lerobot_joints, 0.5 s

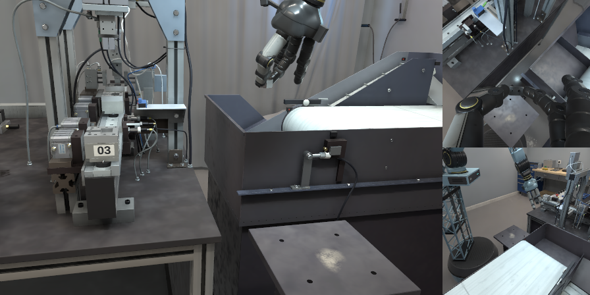R joints 32 38 17 121 -128 4 -159, 706 -179 386, 44 -4 -90, -7 -100 1, 25, tips 0 -25 176, 30 98 175, 0 23 178, -30 107 171. Torso joints 680. Camera 370 577 484, 49 -81 -32, -85 -53 4
{"j1.pos": 31.6, "j2.pos": 37.6, "j3.pos": 16.6, "j4.pos": 120.6, "j5.pos": -127.9, "j6.pos": 4.3, "j7.pos": -159.2, "grip.pos": 17, "thumb_x.pos": 0.0, "thumb_y.pos": -25.1, "thumb_z.pos": 175.5, "index_x.pos": 30.3, "index_y.pos": 98.3, "index_z.pos": 175.4, "middle_x.pos": 0.0, "middle_y.pos": 23.4, "middle_z.pos": 177.6, "ring_x.pos": -30.3, "ring_y.pos": 107.5, "ring_z.pos": 170.7, "t1.pos": 680.1}

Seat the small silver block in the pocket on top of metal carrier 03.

{"j1.pos": 26.7, "j2.pos": 39.0, "j3.pos": 19.5, "j4.pos": 118.7, "j5.pos": -141.6, "j6.pos": -1.5, "j7.pos": -160.0, "grip.pos": 7, "thumb_x.pos": 0.0, "thumb_y.pos": -18.7, "thumb_z.pos": 173.3, "index_x.pos": 30.3, "index_y.pos": 98.2, "index_z.pos": 175.5, "middle_x.pos": 0.0, "middle_y.pos": 12.4, "middle_z.pos": 174.4, "ring_x.pos": -30.3, "ring_y.pos": 108.2, "ring_z.pos": 170.4, "t1.pos": 680.1}
